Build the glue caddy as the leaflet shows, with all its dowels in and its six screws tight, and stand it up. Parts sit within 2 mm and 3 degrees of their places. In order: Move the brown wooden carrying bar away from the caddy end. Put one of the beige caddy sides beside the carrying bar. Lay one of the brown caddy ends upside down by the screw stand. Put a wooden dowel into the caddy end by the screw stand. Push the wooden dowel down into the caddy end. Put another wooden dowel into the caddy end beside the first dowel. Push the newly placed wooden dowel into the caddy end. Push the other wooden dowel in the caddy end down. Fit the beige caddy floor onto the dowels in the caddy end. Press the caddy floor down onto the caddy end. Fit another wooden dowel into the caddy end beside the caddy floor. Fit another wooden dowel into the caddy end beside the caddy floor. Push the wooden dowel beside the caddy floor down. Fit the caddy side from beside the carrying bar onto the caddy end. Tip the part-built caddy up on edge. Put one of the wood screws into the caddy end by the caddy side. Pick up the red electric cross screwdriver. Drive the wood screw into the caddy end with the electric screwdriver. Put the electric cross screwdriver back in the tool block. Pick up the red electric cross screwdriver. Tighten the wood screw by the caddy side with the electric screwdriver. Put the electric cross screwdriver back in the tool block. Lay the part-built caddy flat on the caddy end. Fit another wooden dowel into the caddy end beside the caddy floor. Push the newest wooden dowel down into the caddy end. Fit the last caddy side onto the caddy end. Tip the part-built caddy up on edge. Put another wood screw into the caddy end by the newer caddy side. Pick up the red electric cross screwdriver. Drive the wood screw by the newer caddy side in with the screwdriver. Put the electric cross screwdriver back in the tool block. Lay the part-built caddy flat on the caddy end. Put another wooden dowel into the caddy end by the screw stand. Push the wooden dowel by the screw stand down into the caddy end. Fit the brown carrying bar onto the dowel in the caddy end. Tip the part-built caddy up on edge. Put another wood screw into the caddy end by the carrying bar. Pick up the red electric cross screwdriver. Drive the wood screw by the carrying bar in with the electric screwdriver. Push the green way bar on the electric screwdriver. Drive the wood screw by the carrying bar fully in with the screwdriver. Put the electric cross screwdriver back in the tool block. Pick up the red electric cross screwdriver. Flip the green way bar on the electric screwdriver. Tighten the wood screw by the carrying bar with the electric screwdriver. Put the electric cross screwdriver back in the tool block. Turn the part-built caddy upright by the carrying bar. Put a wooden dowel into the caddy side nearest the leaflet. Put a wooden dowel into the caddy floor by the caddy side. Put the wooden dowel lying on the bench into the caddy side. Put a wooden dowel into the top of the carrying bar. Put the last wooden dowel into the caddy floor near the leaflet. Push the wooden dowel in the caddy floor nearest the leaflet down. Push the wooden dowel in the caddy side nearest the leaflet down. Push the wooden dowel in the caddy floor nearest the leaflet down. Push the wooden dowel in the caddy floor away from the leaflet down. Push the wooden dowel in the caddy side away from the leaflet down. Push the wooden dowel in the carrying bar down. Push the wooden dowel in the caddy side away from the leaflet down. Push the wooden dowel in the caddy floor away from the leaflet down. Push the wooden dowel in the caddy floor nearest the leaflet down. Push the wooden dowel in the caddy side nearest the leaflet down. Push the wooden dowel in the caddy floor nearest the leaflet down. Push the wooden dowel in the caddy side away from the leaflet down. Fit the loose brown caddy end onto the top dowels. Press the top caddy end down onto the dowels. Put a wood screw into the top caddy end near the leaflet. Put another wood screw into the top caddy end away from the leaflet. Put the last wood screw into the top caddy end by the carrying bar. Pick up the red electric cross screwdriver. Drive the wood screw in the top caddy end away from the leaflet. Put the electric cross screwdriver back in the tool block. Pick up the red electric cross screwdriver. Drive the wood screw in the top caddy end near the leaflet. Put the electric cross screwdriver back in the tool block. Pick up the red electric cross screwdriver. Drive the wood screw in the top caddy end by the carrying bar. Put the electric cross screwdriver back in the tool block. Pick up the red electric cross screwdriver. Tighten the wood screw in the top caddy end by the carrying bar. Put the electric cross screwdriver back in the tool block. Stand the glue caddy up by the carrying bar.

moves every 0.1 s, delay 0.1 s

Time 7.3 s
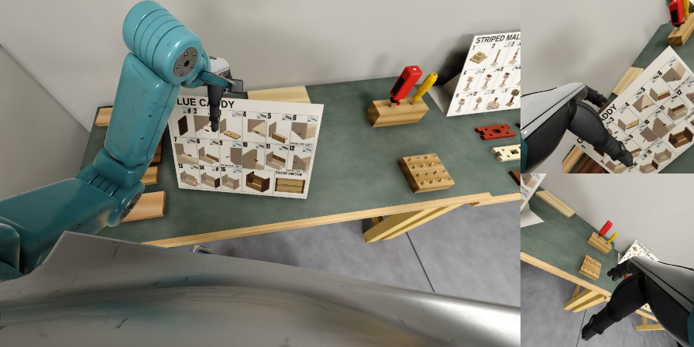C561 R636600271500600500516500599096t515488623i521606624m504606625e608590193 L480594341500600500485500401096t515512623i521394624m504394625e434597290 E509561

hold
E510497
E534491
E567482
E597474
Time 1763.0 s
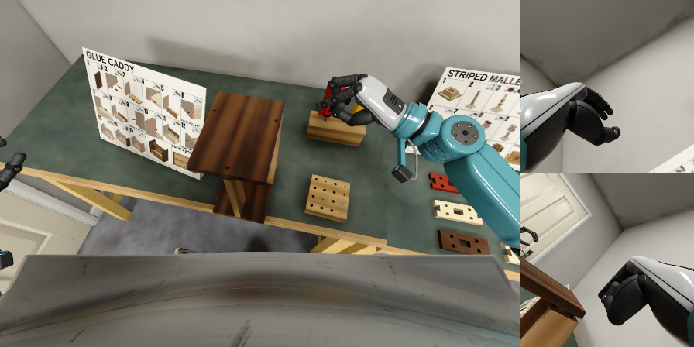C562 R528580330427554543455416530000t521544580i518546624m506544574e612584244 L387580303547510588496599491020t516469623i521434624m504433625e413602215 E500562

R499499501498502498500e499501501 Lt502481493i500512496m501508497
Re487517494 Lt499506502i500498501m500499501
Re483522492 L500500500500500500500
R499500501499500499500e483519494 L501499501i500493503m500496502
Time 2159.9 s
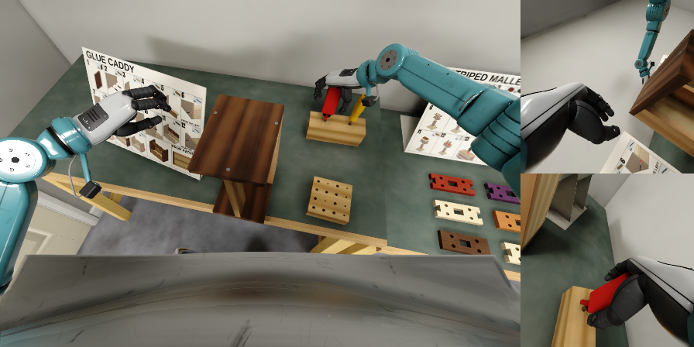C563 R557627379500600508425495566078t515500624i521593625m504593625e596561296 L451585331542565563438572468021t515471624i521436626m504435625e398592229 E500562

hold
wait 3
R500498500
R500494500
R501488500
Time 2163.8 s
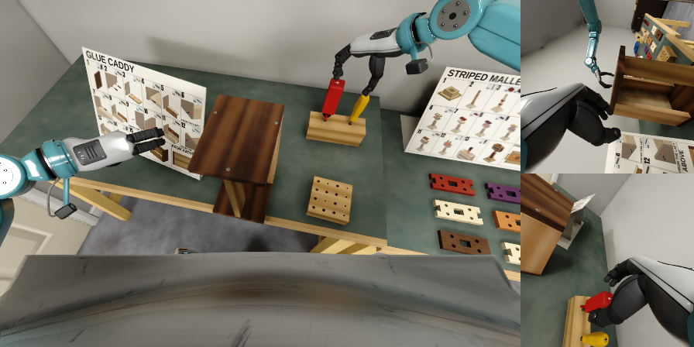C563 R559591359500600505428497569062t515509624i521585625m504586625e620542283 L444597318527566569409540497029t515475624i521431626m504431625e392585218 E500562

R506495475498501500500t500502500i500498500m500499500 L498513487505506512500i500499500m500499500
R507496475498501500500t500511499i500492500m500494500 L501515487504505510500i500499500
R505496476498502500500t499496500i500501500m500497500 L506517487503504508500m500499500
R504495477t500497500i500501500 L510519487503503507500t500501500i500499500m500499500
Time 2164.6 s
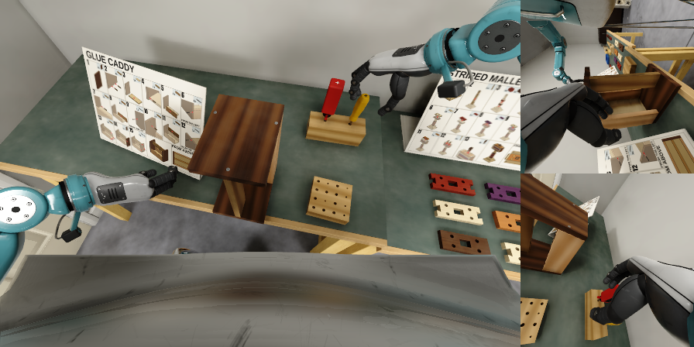C563 R562588340500600501431500572053t515513624i521581625m504581625e629539270 L449611306519564575402515513034t515478624i521429626m504429625e395584208 E500562

L514518487502503506500m500499500
L513518486503504506500t500501500i500499500m500499500
L512519486503504506500m500499500
R500500500 L513519488502503505500t501501500i500499500m500499500
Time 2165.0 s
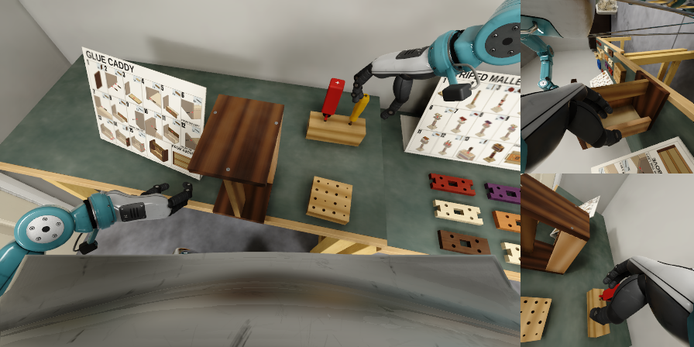C563 R563587338500600500432500573053t515513624i521581625m504581625e629539270 L454618301518563576402506518035t515478624i521428626m504428625e398585205 E500562

L517515490501502504500e515507493
L521510492t500501500i500499500m500499500
L524506494500500501500t500501500
L525504495t500501500i500499500m500499500
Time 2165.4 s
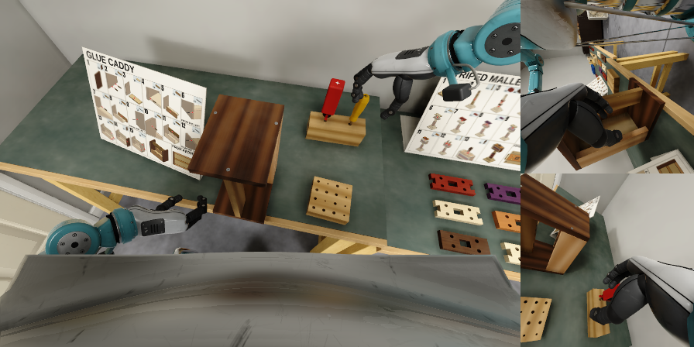C564 R563587338500600500432500573053t515513624i521581625m504581625e629539270 L463625296516562577402500521038t515479624i521427626m504427625e405589201 E500562

L526502496t500501500
L527501496t500501500i500499500m500499500e524512497
L527502496t500501500e526511496
L527503495t500501500i500499500e524509497
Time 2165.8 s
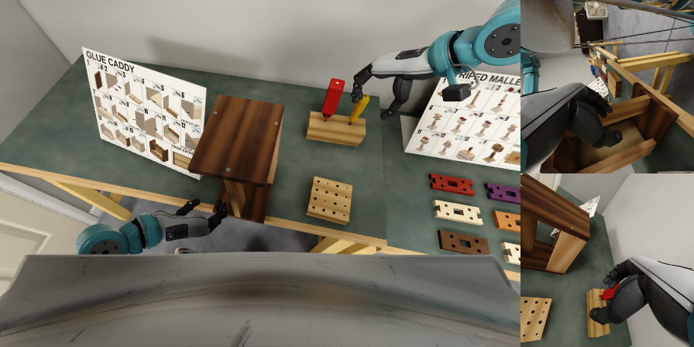C564 R563587339500600500431500573053t515513624i521581625m504581625e629539270 L472626295516562577402500521039t515480624i521426626m504426625e412592201 E500562

L523502496e520506497
L517501497e516505498
L512501498e511503499
L508501499e507502500
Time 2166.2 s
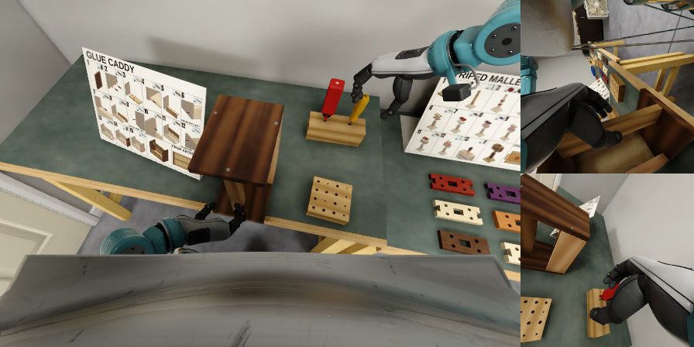C563 R563587339500600500431500573053t515513624i521581625m504581625e629539270 L482627293516562577402500521041t515481624i521425626m504425626e422595199 E500562

L504501500e503501500
Le501501500
hold
hold
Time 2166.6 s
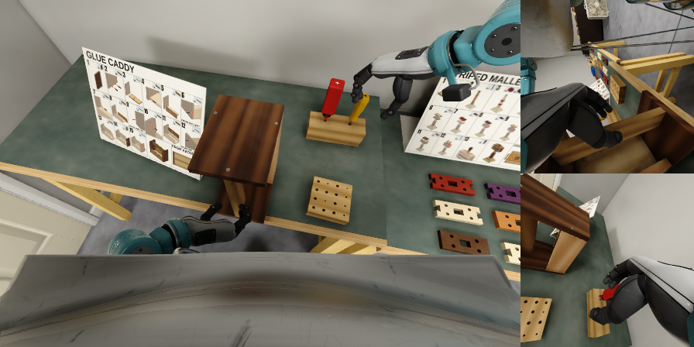C563 R563587339500600500431500573053t515513624i521581625m504581625e629539270 L484627293516562577402500521041t515481624i521425626m504425626e424596199 E500562

hold
L499500499 B501500498
L498500497500499500500 B502501495
L497500495500498500500 B503502491
L497500493500497500500 B505503487
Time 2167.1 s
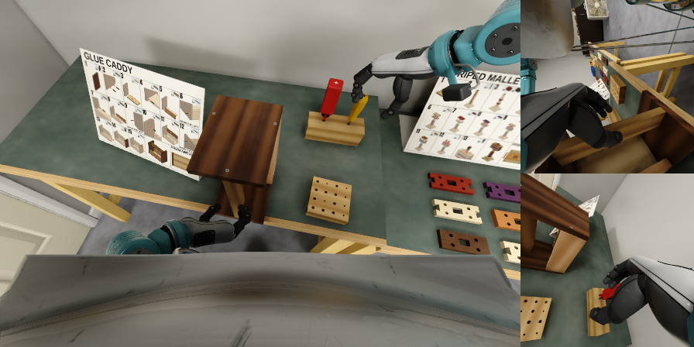C563 R563587338500600500432500573053t515513624i521581625m504581625e629539269 L484627292516562577402500520041t515481624i521425626m504425626e423595199 E500562

L496500491500497500500 B506503484
L496500491500496500500 B507504482
L496500490500496500500 B507504481
L496500489500496500500 B508504480
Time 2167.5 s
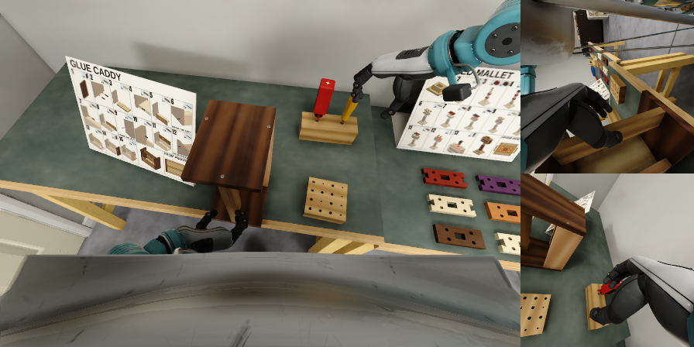C561 R563588339500600500434500575053t515513624i521581625m504581625e627540268 L480628291513562577401500517041t515481624i521425626m504425626e420592196 E500562

L496500488500496500500 B508504479
L496500489500495500500e507488482 B508505479
L496500490500496500500e507488484 B507504481
L497501490500496500500e504489487 B506503483
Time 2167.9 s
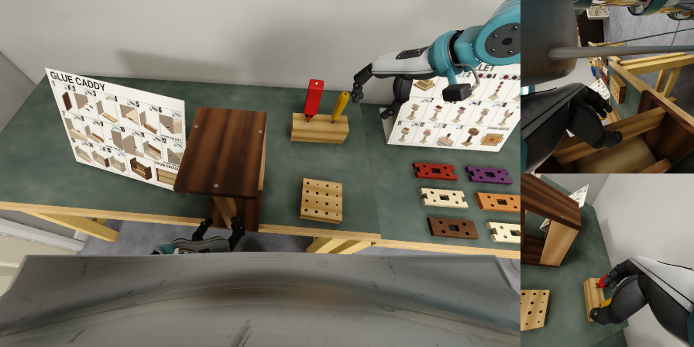C562 R562589341500600500433500574053t515513624i521581625m504581625e627541271 L478629287507562578400500509041t515481624i521425626m504425626e422588189 E500562

L498500492e502491489 B505503485
L498500494501498500500e502493491 B504503488
L498500495500498500500e502494494 B503502492
B502501496
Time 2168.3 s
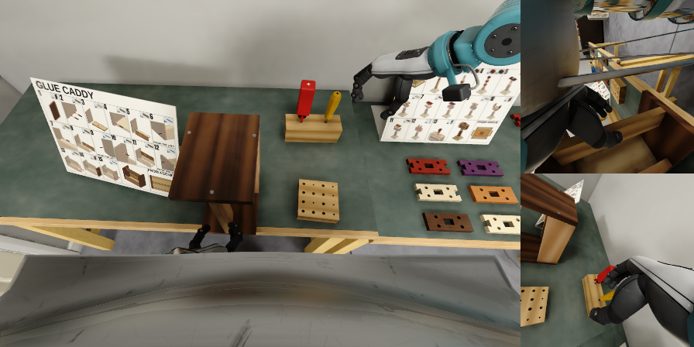C562 R563589341500600500432500574053t515513624i521581625m504581625e628541272 L478629284504562579400500505041t515481624i521425626m504425626e425585185 E500562

hold
hold
hold
L500501502
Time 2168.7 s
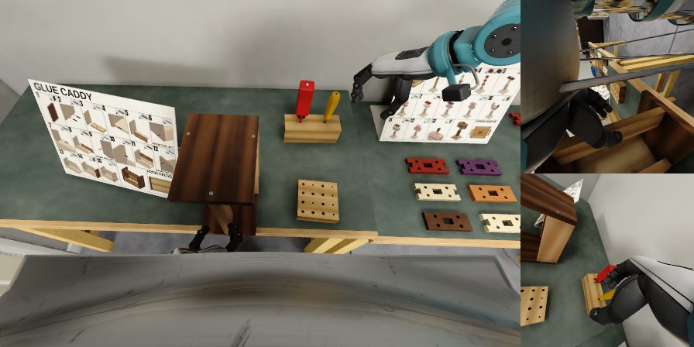C562 R560592339500600500431500573053t515513624i521581625m504581625e627543271 L477632280503562578400500504041t515481624i521425626m504425626e425587181 E500562

L501502505
L502503508
L502503511500501500500
L501503513
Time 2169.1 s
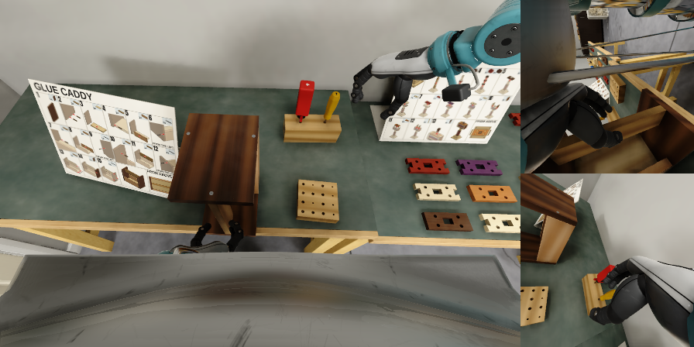C562 R561592339500600500431500573053t515513624i521581625m504581625e627543271 L477633283503562579400500504041t515481624i521425626m504425626e426589183 E500562

L501503512
L500503512
L500504511
L500503510
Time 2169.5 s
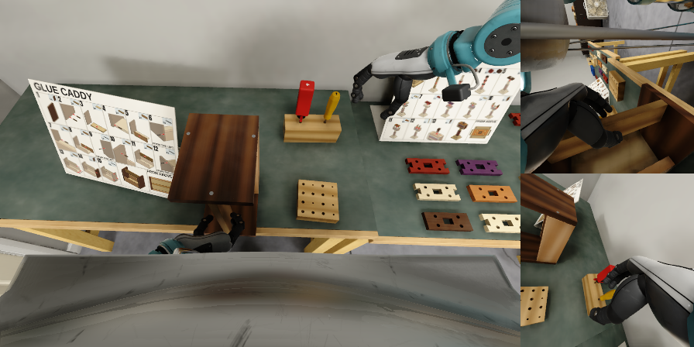C562 R561592339500600500431500573053t515513624i521581625m504581625e627543271 L477634289503562579400500504041t515481624i521425626m504425626e426595189 E500562

L501502508
L501501505e496504507
L501501503e493502505
Le495501503
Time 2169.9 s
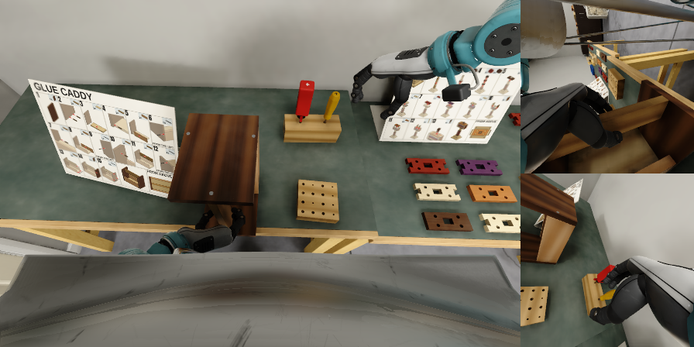C562 R560592339500600500431500573053t515513624i521581625m504581625e627543271 L478635291503562579400500504041t515481624i521425626m504425626e425596192 E500562

hold
hold
Lt500497501i500504500m500503500
Lt500495501i500506500m500505500
Lt500495500i500506500m500505500
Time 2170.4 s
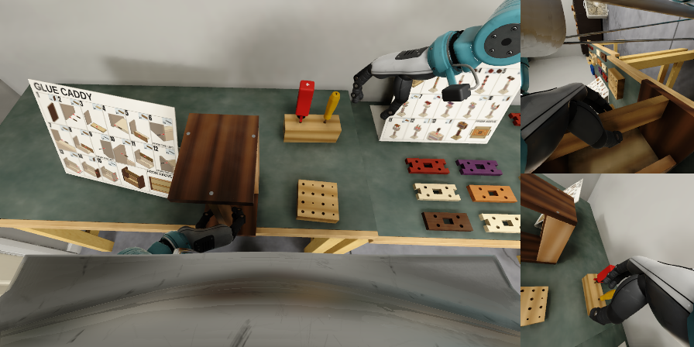C562 R561592339500600500431500573053t515513624i521581625m504581625e627543271 L478635292503562579400500504040t515481624i521426626m504426626e424597192 E500562

Lt500498500i500502500m500501500
Lt501489498i500507499m500504499
Lt500498500i500502500m500503500
Lt500492498i500506498m500504499
